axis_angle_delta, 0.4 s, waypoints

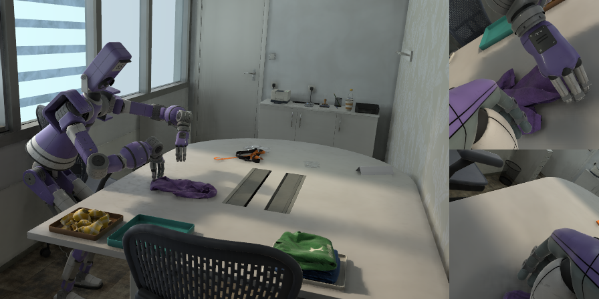R 450 -14 31, -1 -1 -100, -12 99 -1, 34, tips 15 23 124, 21 71 126, 4 71 125, -12 72 122. L 540 104 113, -1 7 -100, -21 97 7, 28, tips 15 -25 124, 21 -68 125, 4 -69 125, -13 -69 122. Base. Camera 1195 -2109 782, -18 95 -26, 98 20 6

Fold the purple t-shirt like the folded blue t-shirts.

right position: 0.0 -0.2 -1.6; rotation: 0.09 -0.60 -0.80 0.2; gripper: 3.4; thumb: 0.0 -0.1 0.0; index: 0.0 0.0 0.0; middle: 0.0 0.0 0.0; ring: 0.0 0.0 0.0
left position: 0.0 -0.1 -0.1; thumb: 0.0 0.0 0.0; index: 0.0 0.0 0.0; middle: 0.0 0.0 0.0; ring: 0.0 0.0 0.0
base: 0.0 0.0 0.0
